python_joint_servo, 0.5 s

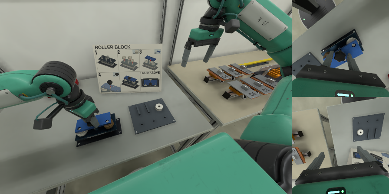R joints 120 70 -85 114 -66 115 -130, 436 -380 265, 0 0 -100, 0 100 0, 110. L joints 99 37 -83 130 -77 95 -132, 396 106 111, 0 0 -100, 72 70 0, 46. Torso joints 531. Base. Camera 129 -30 464, 65 -25 -72, -36 -93 0
right.servo_j([2.089, 1.224, -1.483, 1.985, -1.149, 2.010, -2.278])
right.gripper.move(0.110)
left.servo_j([1.724, 0.648, -1.450, 2.264, -1.341, 1.656, -2.305])
left.gripper.move(0.046)
torso.move(0.531)
base.move(0.000, 0.000, 0.000)

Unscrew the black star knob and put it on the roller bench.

right.servo_j([2.088, 1.223, -1.484, 1.984, -1.149, 2.010, -2.277])
left.servo_j([1.724, 0.647, -1.449, 2.263, -1.342, 1.656, -2.307])
left.gripper.move(0.000)
